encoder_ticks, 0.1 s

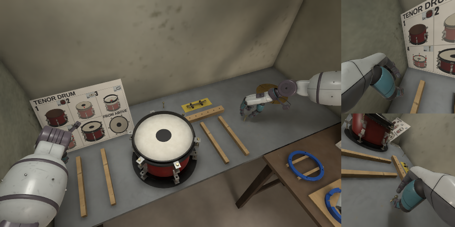R joints 106 99 -110 105 112 -27 -41, 521 -594 63, 6 3 -100, 89 46 7, 10, tips 21 37 153, 23 80 155, 8 54 93. L joints 104 38 -89 75 49 -69 73, 940 272 143, 0 0 -100, -89 -45 0, 32, tips 22 -32 153, 30 -84 155, 6 -84 154. Torso joints 479. Base. Camera 323 218 877, 47 -47 -75, -71 -70 0
3250,3172,799,3244,3322,1740,1583,10,21,37,153,23,80,155,8,54,93,3228,2476,1037,2896,2602,1258,2874,32,22,-32,153,30,-84,155,6,-84,154,479,0,0,2048

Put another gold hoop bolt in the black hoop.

3247,3169,794,3242,3327,1749,1577,11,21,35,153,23,81,155,8,54,93,3227,2476,1037,2896,2602,1259,2874,31,22,-32,153,30,-85,155,6,-84,154,479,0,0,2048
